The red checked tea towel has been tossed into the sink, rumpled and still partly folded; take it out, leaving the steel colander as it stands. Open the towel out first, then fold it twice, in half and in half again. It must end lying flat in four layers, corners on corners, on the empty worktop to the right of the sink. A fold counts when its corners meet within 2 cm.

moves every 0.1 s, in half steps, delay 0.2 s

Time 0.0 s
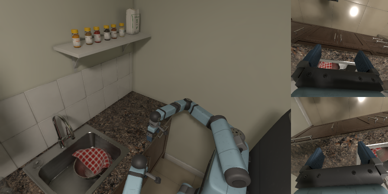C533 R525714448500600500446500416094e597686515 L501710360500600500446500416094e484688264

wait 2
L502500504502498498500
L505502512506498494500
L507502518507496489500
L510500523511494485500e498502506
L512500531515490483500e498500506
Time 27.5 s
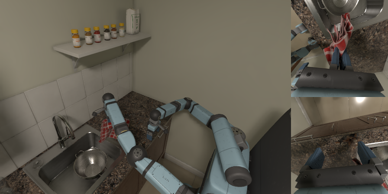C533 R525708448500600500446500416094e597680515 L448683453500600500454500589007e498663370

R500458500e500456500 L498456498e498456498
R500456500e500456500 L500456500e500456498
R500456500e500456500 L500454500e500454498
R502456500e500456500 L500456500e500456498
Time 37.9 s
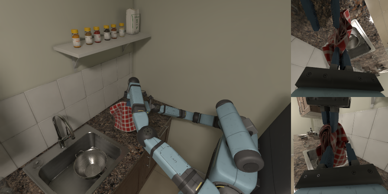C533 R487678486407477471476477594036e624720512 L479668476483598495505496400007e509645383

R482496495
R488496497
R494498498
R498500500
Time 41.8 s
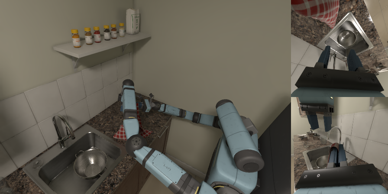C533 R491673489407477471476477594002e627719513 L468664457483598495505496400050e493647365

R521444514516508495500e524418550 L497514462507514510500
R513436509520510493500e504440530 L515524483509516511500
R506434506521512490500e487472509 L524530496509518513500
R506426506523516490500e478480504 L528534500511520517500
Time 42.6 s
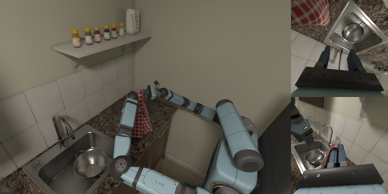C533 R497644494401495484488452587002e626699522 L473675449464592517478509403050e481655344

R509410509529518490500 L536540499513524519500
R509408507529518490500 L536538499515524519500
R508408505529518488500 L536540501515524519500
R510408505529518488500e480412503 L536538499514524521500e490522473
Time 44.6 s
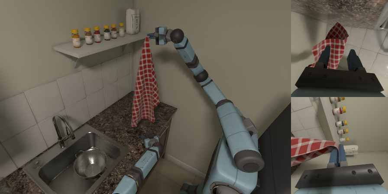C533 R507550501417514553489401508002e608616508 L513713448464531588408500462050e478688322

R500500500
hold
R500498498
hold
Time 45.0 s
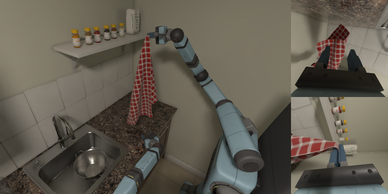C533 R507550501417514554489401507002e608616508 L513713448464531588407500462050e478688322

hold
hold
hold
hold
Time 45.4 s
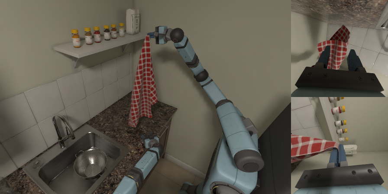C533 R507550501417514554489401507002e608616508 L513713448464531588408500462050e478688322

hold
hold
hold
hold
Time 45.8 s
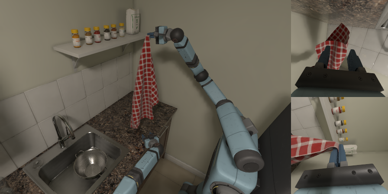C533 R507550501417514554489401507002e608616508 L513713448464531588408500462050e478688322

hold
hold
hold
hold
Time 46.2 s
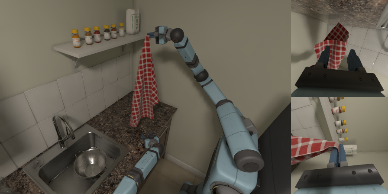C533 R507550501417514554489401507002e608616508 L513713448464531588407500462050e478688322

hold
hold
hold
hold
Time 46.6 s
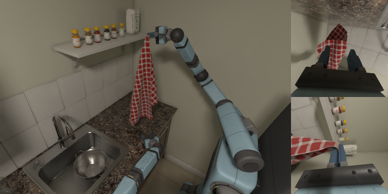C533 R507550501417514554489401507002e608616508 L513713448464531588408500462050e478688322

hold
hold
hold
hold
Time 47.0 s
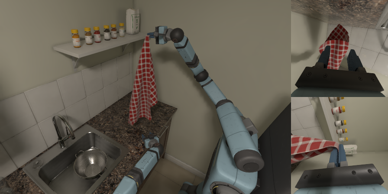C533 R507550501417514554489401507002e608616508 L513713448464531588408500462050e478688322

hold
hold
hold
hold
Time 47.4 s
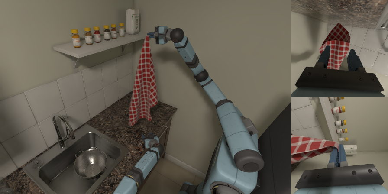C533 R507550501417514554489401507002e608616508 L513713448464531588408500462050e478688322

hold
hold
hold
hold
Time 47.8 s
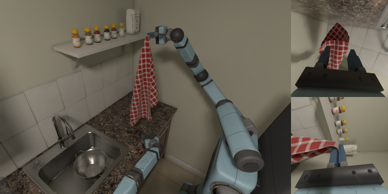C533 R507550501417514554489401507002e608616508 L513713448464531588408500462050e478688322

hold
hold
hold
hold
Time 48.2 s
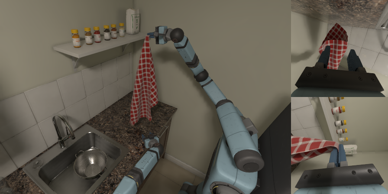C533 R507550501417514554489401507002e608616508 L513713448464531588408500462050e478688322

hold
hold
hold
hold
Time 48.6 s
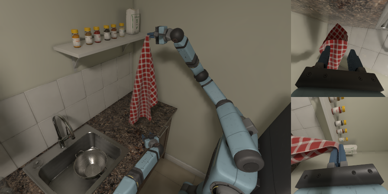C533 R507550501417514554489401507002e608616508 L513713448464531588408500462050e478688322

hold
hold
hold
hold
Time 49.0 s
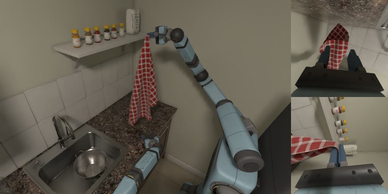C533 R507550501417514554489401507002e608616508 L513713448464531588408500462050e478688322

hold
hold
hold
hold
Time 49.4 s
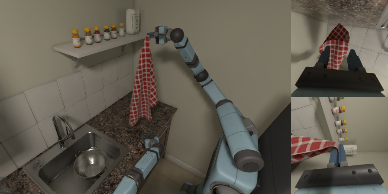C533 R507550501417514554489401507002e608616508 L513713448464531588408500462050e478688322

hold
hold
hold
hold
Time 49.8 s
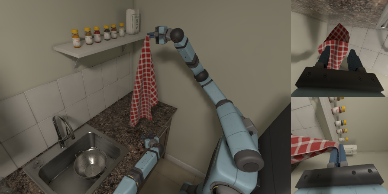C533 R507550501417514554489401507002e608616508 L513713448464531588408500462050e478688322

hold
L500498502
L507494508502496500500
L513490517504488502500
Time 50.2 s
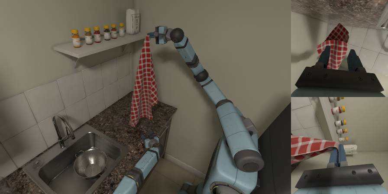C533 R507550501417514554489401507002e608616508 L513713448464531588407500462050e478688322

L522486530504480504500
L529480540506474506500e522516583
L533474544509472507500e529514592
L533474544509472507500e535516592
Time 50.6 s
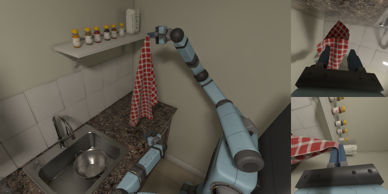C533 R507550501417514554489401507002e608616507 L517710454452526583414500450050e482692334

L533476546508474505500e539514589
L529482546508476505500e540510581
L520486549504484504500e535504568
L512492549502494502500e528500550
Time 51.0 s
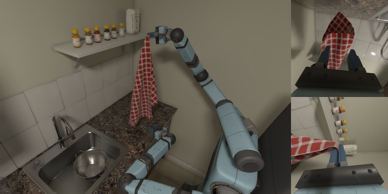C533 R507550501417514554489401507002e608616507 L524705464435519573425500434050e490694354

L505496540e518498533
L504498528e512496521
L503498514500500500500
hold
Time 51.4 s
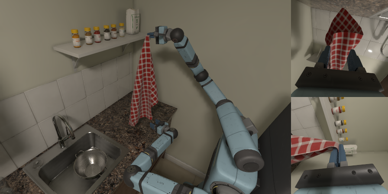C533 R507550501417514554489401507002e608616508 L526704473433518572427500431050e494694362

hold
hold
hold
hold
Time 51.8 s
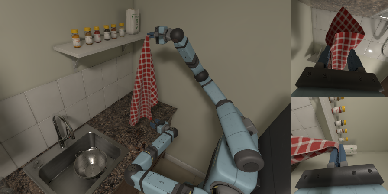C533 R507550501417514554489401507002e608616508 L526704474432518572427500431050e495694362

hold
L501502510
L499502520
L494504531
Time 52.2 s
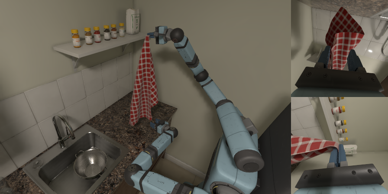C533 R507550501417514554489401507002e608616508 L526704474432518572427500431050e495694363

L489506535
L480508534
L476506530e505494510
L480504522e503492508
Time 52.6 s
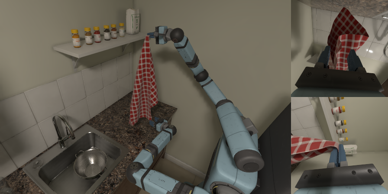C533 R507550501417514554489401507002e608616507 L523705482432518571427500431050e498695366

L487504515e502498504
Le502502502
L498500502
L498500500500500500460
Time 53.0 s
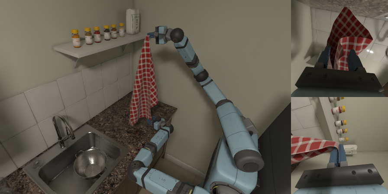C533 R507550501417514554489401507002e608616508 L521706485432518572427500431050e498694367

L500500500500500500460
L500500498500500500460
L500500500500500500478
L500500500
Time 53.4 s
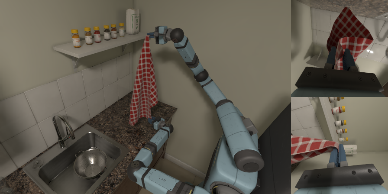C533 R507550501417514554489401507002e608616508 L520706485432518572427500431009e498694367

hold
hold
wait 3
R503506514 L488486495496500504500
R506512532 L471470490493500509500
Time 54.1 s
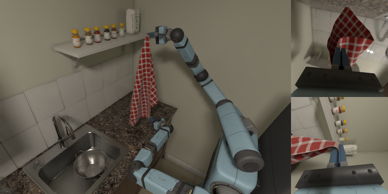C533 R507550501417514554489401507002e608616508 L520706485432518572427500431002e498694367

R510520555 L455454485487500513500e473450482
R513526573 L443440482481500517500e466430476
R516530581 L434430479477500520500
R516530581 L432428479477500520500
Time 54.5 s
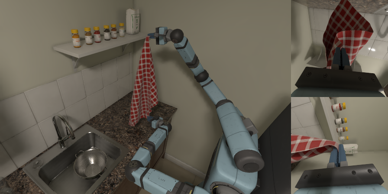C533 R509553510417513554489401507002e612621513 L513698483431517570428489432002e493684363

R514530579 L432428477479500520500e471430464
R514530579 L430428477479500520500e475426466
R514530581 L430428477477500520500e477432464
R516530581 L432430477477500520500e483438465
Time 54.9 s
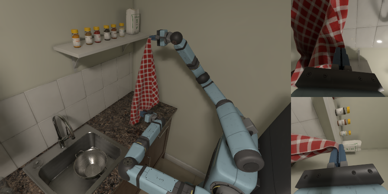C533 R512560528417513553489401507002e618628519 L498683478428518567431467436002e486668356

R518530579 L432428477479500520500e488432467
R516530579 L432430477480500522500e489436463
R514528581 L432428477480500522500e494438466
R514530581 L432428477479500520500e496442466
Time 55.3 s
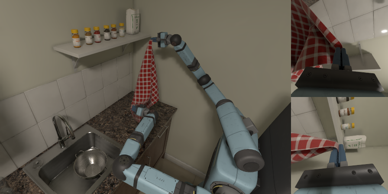C533 R516567546417514553489401507002e624634523 L483667473426518565438447443002e483654348

R514532579 L434430479479500520500e498446468
R514538577 L437436485477500520500e502448476
R509550574500502500500 L439446492475500520500e507452489
R503562572500504500500 L448456504475500520500
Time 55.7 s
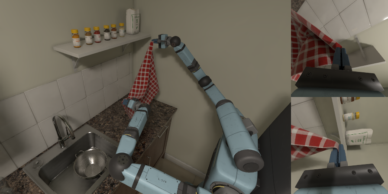C533 R519574563417514553489401507002e628639526 L468652468423516562447429453002e483642341

R499570570500506500500 L453464509475500520500
R497574568 L453466513475500518500
R499574566500504500500 L453468513475500518500
R501574566500506500500 L455468513475500520500
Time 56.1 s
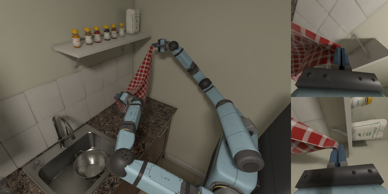C533 R520588579418514556489401508002e630646528 L456642469421516559459414468002e485634343

R499574566500506500500 L455468513473500520500e519470519
R497574566500504500500 L453468511473500520500e520470521
R497574566500504500500 L453468513475500520500e520476523
R499574566500506500500 L453470513475500518500
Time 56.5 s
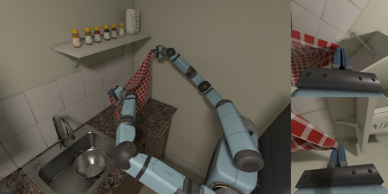C533 R519604594420514559489401508002e631653529 L446635473419516556472405486002e489628347

R495574563 L455476515477500516500
R488570557502504500500 L455488515483500513500
R479564548 L455508521491500509500
R471558538 L456528525494500504500
